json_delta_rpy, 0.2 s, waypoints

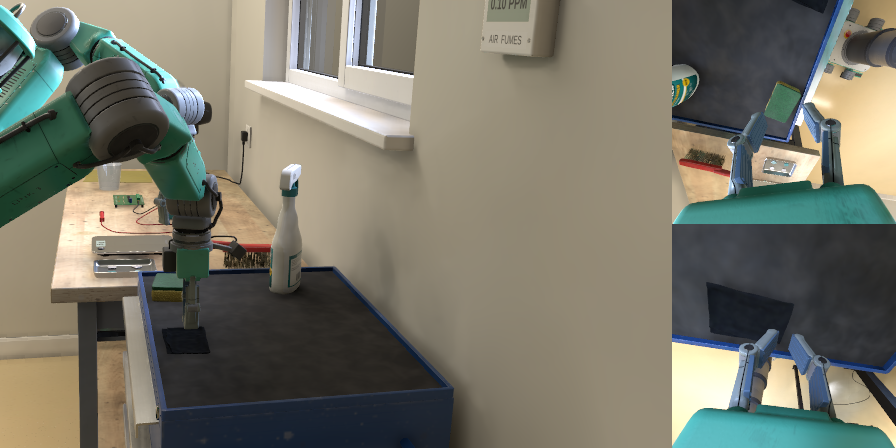R 445 -69 1022, 0 0 -100, -2 -100 0, 17. L 445 192 1139, 0 0 -100, -89 -46 0, 46. Base. Camera 300 -1352 1506, 29 93 -23, 96 -28 6

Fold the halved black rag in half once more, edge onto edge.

{"right": {"position": {"x": -2.3, "y": 0.8, "z": -21.5}, "rotation": {"roll": 0.2, "pitch": 0.2, "yaw": 0.5}}, "left": {"position": {"x": 0.2, "y": 0.3, "z": -0.2}}, "base": {"forward": 0.0, "left": 0.1, "turn_left": 0.0}}
